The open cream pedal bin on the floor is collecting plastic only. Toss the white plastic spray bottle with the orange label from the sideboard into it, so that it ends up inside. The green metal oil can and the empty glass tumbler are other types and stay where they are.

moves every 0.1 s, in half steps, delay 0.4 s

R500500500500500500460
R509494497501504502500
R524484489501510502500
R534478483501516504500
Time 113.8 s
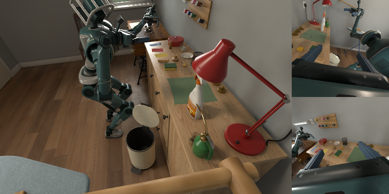C541 R492575456577520560562499421110e434637419 L505599578489523403401489508110e459638649

R541476478502522506500
R544476475503528508500
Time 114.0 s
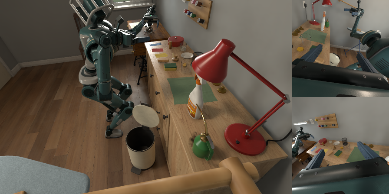C541 R492575456577520560562499421100e434637419 L505599578489523403401489508110e459638649

R545478473503532509500
R545480473503534509500
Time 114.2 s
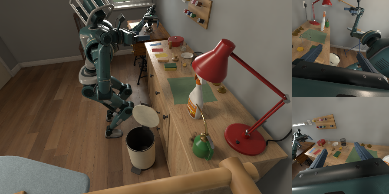C541 R495573454580521557558500419082e433635418 L505599578489523403401489508110e459638649

R545484471503534509500
R540488470505534507500
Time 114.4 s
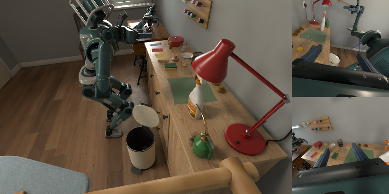C541 R500571452584522550551502414070e433630416 L505599578489523403401489508110e459638649

R538492471505536507500
R536494472503536509500
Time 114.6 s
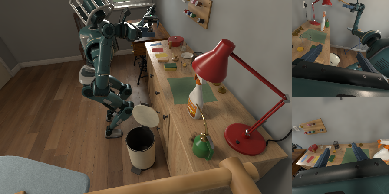C541 R504569449588525540540505408070e432625415 L505599578489523403401489508110e459638649

R535496472503536509500
R532500471503536509500
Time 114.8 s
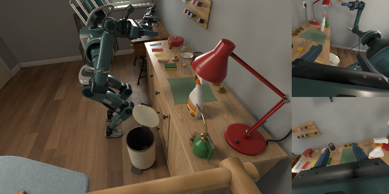C541 R509567446592528529528507404070e432620414 L505599578489523403401489508110e459638649

R530500472503534509500
R529502474503534509500
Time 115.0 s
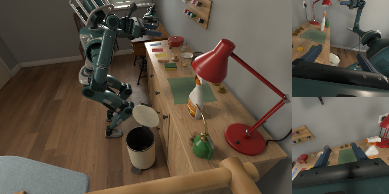C541 R513566443594531517515509402070e432616413 L505599578489523403401489508110e459638649

R529504474503534509500
R531506474503536509500
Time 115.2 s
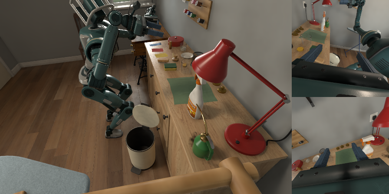C541 R517566440594534505501511401070e432610413 L505599578489523403401489508110e459638649

R529510474503534509500
R527510475503534508500
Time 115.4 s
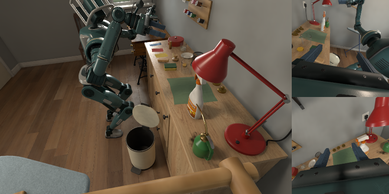C541 R520566437592538494488512401070e432605413 L505599578489523403401489508110e459638649

R527512475503534508500
R529514474503534509500
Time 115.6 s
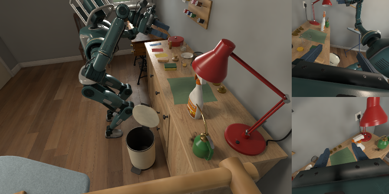C541 R523567434589542482475513404070e432599414 L505599578489523403401489508110e459638649

R530516476503534509500e526448524
R528518477503534509500e531454527
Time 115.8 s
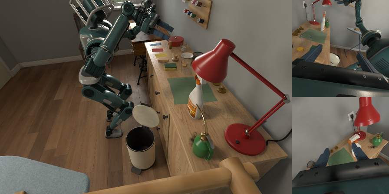C541 R526568431585545472463513408070e433594415 L505599578489523403401489508110e459638649

R528522479503534509500e535456530
R530524478503534509500
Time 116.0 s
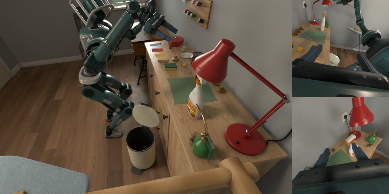C541 R529570428579548462451512414070e434588417 L505599578489523403401489508110e459638649

R532528477503534509500
R535532479503534509500
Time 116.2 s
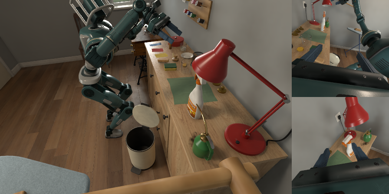C541 R533572425571552452439511421070e437582419 L505599578489523403401489508110e459638649

R537536480503534509500
R540542481503534509500
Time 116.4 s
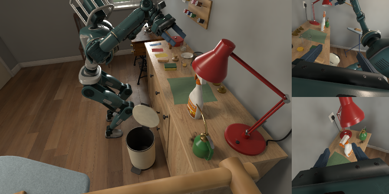C541 R536574423563555445429510430070e440578422 L505599578489523403401489508110e459638649

R542548482503532509500
R543550484503528509500
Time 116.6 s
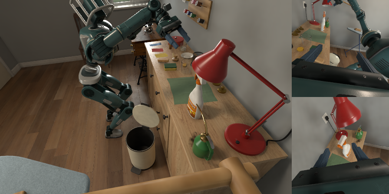C541 R539577420553558438421508440070e445573426 L505599578489523403401489508110e459638649

R542548487502522506500
R537542491501514504500
